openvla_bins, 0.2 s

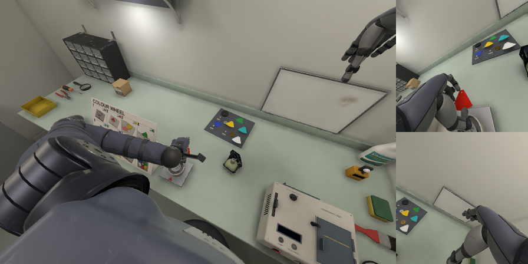R 379 -166 370, 0 61 80, 55 -66 50, 96, tips 15 -12 123, 21 106 124, 4 106 125, -13 107 122, -28 104 102. L -57 100 713, 3 53 85, -12 85 -52, 28, tips 16 -18 107, 16 -77 108, 6 -44 63, -10 -43 57, -22 -41 51. Head 34 53. Camera 763, 0 -61 -80

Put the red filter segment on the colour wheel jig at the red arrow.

128 128 128 128 128 128 255 128 128 128 128 128 128 128 128 128 128 128 128 128 128 128 102 149 118 127 126 127 33 128 128 128 128 128 128 128 128 128 128 128 128 128 128 128 128 128
